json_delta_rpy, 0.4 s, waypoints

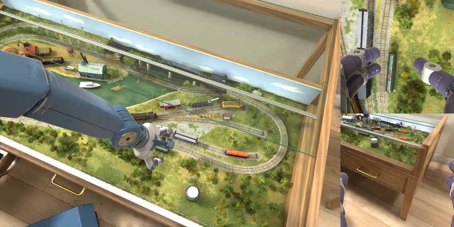R 619 -341 168, 32 92 -22, 94 -30 14, 126, tips 0 -75 146, 12 74 147, -12 74 147. L 605 243 92, 37 -4 -93, -61 -76 -21, 43, tips 0 31 145, 12 -30 147, -12 -29 147. Camera 539 4 796, 17 43 -89, 93 -38 -1

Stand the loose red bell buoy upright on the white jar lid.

{"right": {"position": {"x": 0.1, "y": 0.1, "z": 0.0}, "rotation": {"roll": -0.1, "pitch": 0.0, "yaw": 0.0}}, "left": {"position": {"x": -29.9, "y": 79.8, "z": -0.2}, "rotation": {"roll": 12.8, "pitch": -10.4, "yaw": -21.2}, "thumb": {"thumb_x": 0.0, "thumb_y": 0.9, "thumb_z": 0.0}, "index": {"index_x": 0.0, "index_y": -0.6, "index_z": -0.1}, "middle": {"middle_x": 0.0, "middle_y": 0.1, "middle_z": 0.1}}}
